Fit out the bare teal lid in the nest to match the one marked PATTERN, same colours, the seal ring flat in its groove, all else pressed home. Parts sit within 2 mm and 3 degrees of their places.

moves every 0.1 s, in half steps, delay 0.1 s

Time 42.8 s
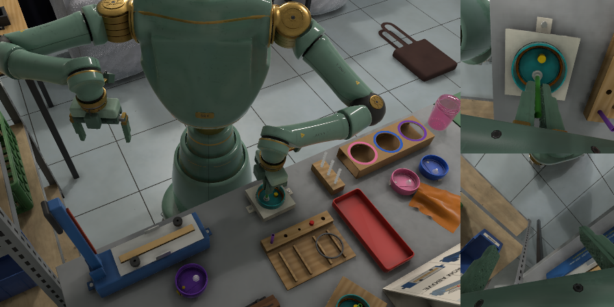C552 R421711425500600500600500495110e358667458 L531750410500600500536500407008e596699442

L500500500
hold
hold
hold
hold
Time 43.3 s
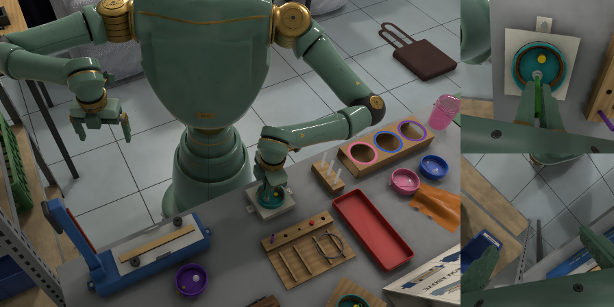C552 R421711425500600500600500495110e358667458 L531750410500600500536500407008e596698442

hold
L502500502500500500522
hold
hold
hold
hold
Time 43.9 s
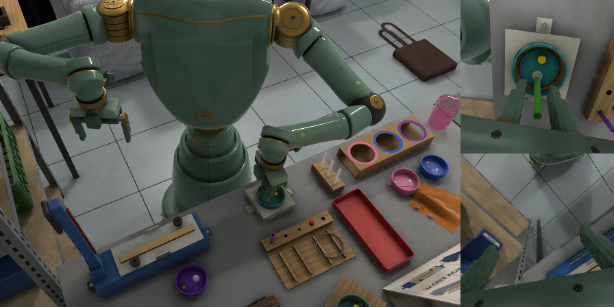C552 R421711425500600500600500495110e358667458 L531750411500600500536500407030e597698442

hold
L500480500
L498460500
L498438502
L500420502
L498416504
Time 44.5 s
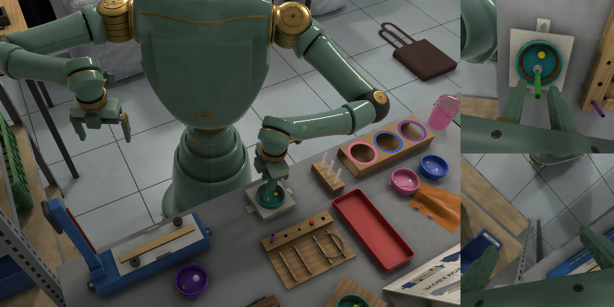C552 R421711425500600500600500495110e358667458 L531740411500600499536499407030e597693440

L498424504
L498440502
L500456500
L500476498
hold
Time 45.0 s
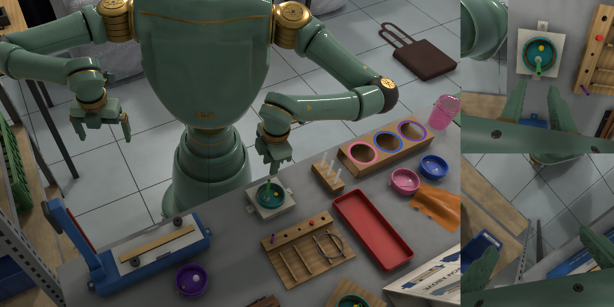C552 R421711425500600500600500495110e358667458 L531723411500600499536499407030e598681436

hold
L500498502
L500498502
hold
hold
hold
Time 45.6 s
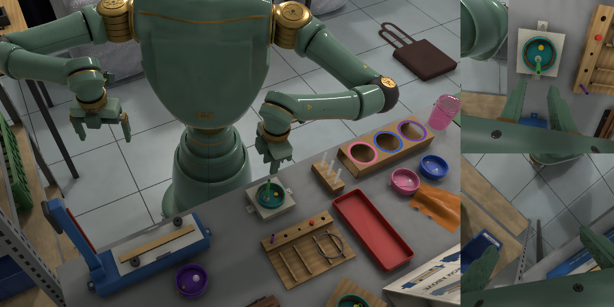C552 R421711425500600500600500495110e358667458 L531723411500600500536500407030e598680436

hold
hold
hold
hold
hold
